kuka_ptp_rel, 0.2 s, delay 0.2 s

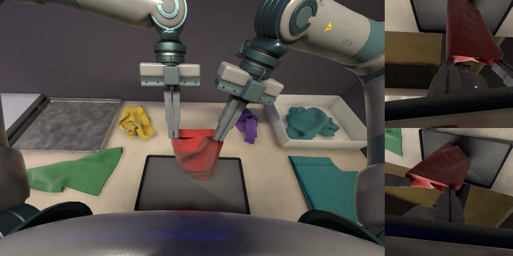R joints 91 35 -68 134 -57 84 -77, 321 -64 362, -34 29 -89, -5 -95 -30, 2. L joints 117 24 -106 120 147 -78 91, 321 58 368, -59 -1 -81, 16 -98 -11, 3. Torso joints 762. Base. Camera 126 2 676, 57 2 -82, 3 -100 0

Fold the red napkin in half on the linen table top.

R: PTP_REL {A1 -1.74, A2 -0.14, A3 -0.68, A4 -4.45, A5 -1.86, A6 1.75, A7 -4.49}
R: GRIP(0.0)
L: PTP_REL {A1 -2.05, A2 -0.59, A3 -0.64, A4 -4.94, A5 -1.54, A6 -2.58, A7 -2.89}
L: GRIP(2.8)
